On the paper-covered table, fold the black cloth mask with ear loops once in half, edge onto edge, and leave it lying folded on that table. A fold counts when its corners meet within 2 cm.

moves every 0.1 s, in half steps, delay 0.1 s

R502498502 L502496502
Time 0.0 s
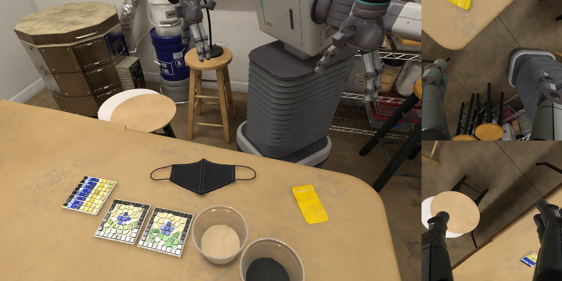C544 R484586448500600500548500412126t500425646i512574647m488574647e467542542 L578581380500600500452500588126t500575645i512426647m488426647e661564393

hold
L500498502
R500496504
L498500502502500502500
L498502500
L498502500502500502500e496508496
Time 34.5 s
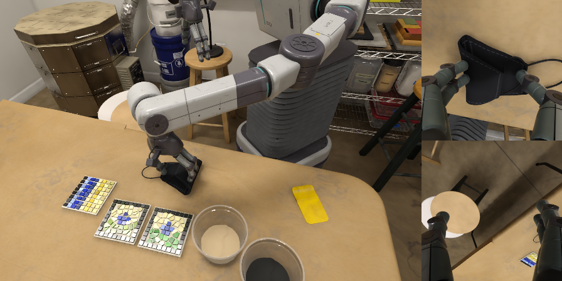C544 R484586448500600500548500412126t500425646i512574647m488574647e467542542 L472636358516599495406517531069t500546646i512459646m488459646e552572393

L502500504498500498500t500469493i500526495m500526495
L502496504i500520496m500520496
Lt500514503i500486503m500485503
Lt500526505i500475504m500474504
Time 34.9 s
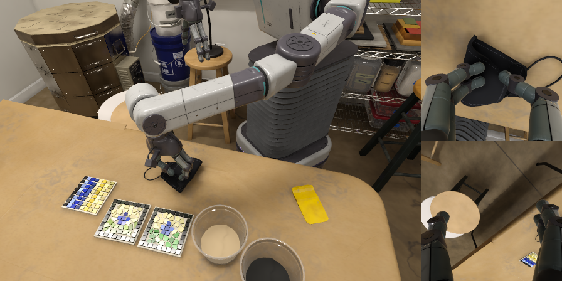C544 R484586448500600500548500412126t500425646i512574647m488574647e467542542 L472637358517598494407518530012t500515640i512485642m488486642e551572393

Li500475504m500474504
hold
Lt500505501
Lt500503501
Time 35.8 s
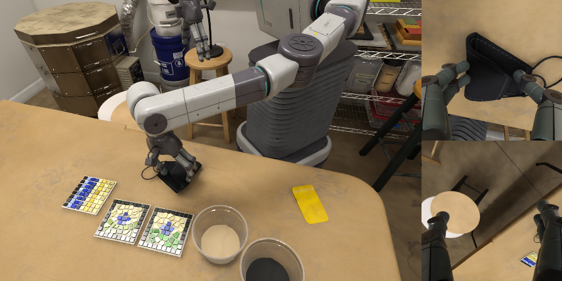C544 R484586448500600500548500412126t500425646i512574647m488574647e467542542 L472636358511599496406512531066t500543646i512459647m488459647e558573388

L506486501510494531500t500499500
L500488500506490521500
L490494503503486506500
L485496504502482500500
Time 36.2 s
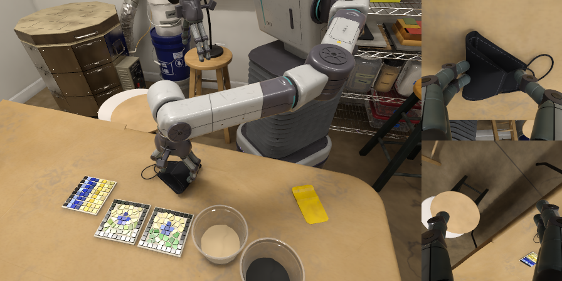C544 R484586448500600500548500412126t500425646i512574647m488574647e467542542 L471634358493600501404493526066t500543646i512459647m488459647e566575383

L486498502500482500500
L488496501498482500500
L490496501498484500500
hold
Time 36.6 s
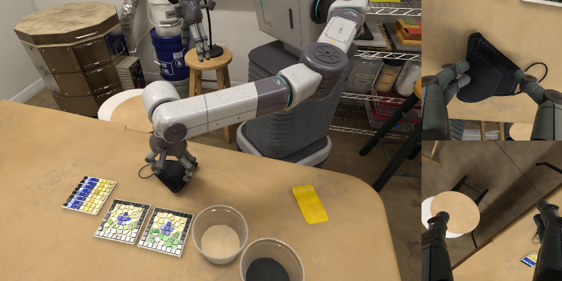C544 R484586448500600500548500412126t500425646i512574647m488574647e467542542 L468635357493600501401493514066t500543646i512459647m488459647e563575385

L500496502
hold
hold
L501496508500512500500t500503500i500496500m500496500
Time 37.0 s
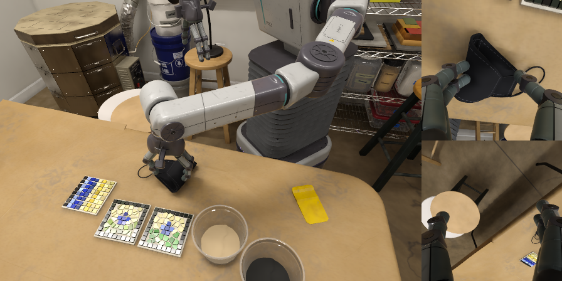C544 R484586448500600500548500412126t500425646i512574647m488574647e467542542 L468634357493600500401493511066t500543646i512459647m488459647e562575386

L498496514500524498500t500506500i500493500m500493500
L496498516499528494500t500506500
L496500516497526492500
L496502514495520487500
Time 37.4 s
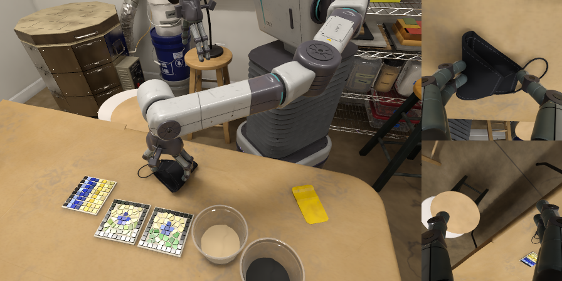C544 R484586448500600500548500412126t500425646i512574647m488574647e467542542 L467635359496600501403496526077t500548646i512453647m488453647e560574387

L497502510496512485500
L499502506494504485500
L502502504493500487500
L502500504495500487500
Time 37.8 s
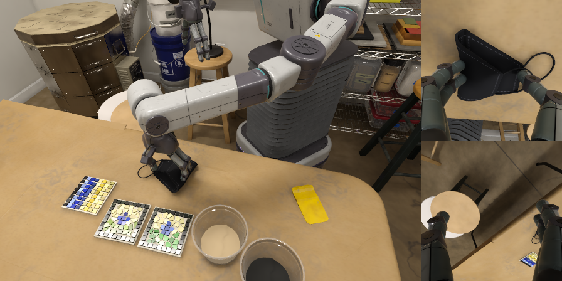C544 R484586448500600500548500412126t500425646i512574647m488574647e467542542 L466636360506600498406507533079t500549646i512452647m488452647e553573391

L502498504497500492500
L504496504498500496500
hold
L504496504
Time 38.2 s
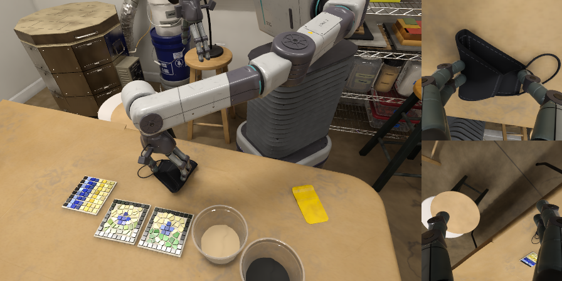C544 R484586448500600500548500412126t500425646i512574647m488574647e467542542 L466636360512599496406512533079t500549646i512452647m488452647e549572395

hold
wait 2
Le486492513
hold
hold
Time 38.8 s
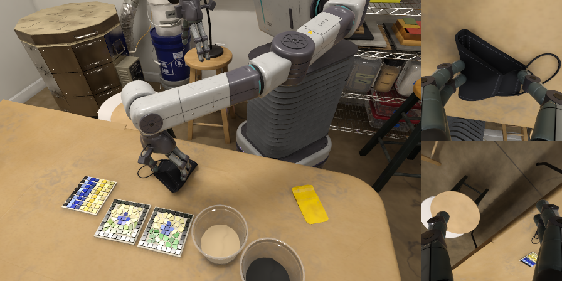C544 R484586448500600500548500412126t500425646i512574647m488574647e467542542 L466637360512599496406512533079t500549646i512452647m488452647e548571395

L500498504498500498500t500496500i500502500m500502500e477492524
L497498506t500494500i500508500m500508500e468492531
L497498506498500498500i500510500m500511500e468500533
L497500506498500498500i500505500m500505500e470508533
